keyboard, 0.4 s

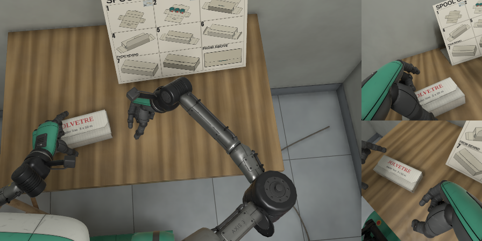R -131 1109 382, -32 74 -59, -43 44 79, 19, tips 15 23 125, 15 71 126, 6 43 74, -10 40 66, -21 39 59. L -309 1108 370, 29 90 33, 25 26 -93, 70, tips 15 11 123, 15 -105 124, 6 -43 74, -10 -40 66, -22 -39 59. Base. Camera 1241, 0 94 35, 100 0 0

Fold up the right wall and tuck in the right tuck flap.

esc
